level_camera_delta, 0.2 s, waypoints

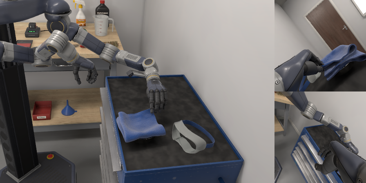R -188 612 1044, 0 100 0, 81 0 59, 29, tips 15 25 125, 21 68 125, 4 69 125, -12 69 121, -27 70 109. L 121 661 920, 7 79 -61, -10 62 78, 0, tips 15 -43 125, 23 -53 127, 4 -43 123, -13 -47 122, -28 -49 109. Camera 740, 4 53 85, 100 -8 0

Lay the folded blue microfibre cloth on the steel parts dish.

R500500500t500499500i500501500m500500500r500500500l500500500 L499500501500500500500t506458477i495527487m501507496r500500500l500500500
